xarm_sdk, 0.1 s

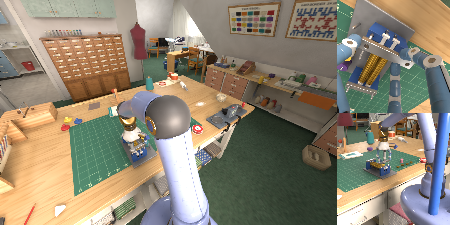R 483 35 130, 0 0 -100, -6 100 0, 48, tips 0 -61 146, 14 11 147, -12 11 147. Camera 14 106 690, 68 -42 -60, -52 -85 0
arm.set_servo_cartesian([482.5, 35.1, 130.2, -179.9, 0.1, -176.3])
arm.set_gripper_position(286)
arm.move_thumb(0.0, -61.4, 146.5)
arm.move_index(14.3, 11.0, 147.4)
arm.move_middle(-12.4, 10.6, 147.3)

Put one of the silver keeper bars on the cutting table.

arm.set_servo_cartesian([482.3, 36.5, 137.9, -179.9, 0.1, -176.3])
arm.set_gripper_position(197)
arm.move_thumb(1.0, -54.3, 146.9)
arm.move_index(-0.1, 6.6, 140.9)
arm.move_middle(4.2, 4.0, 138.3)
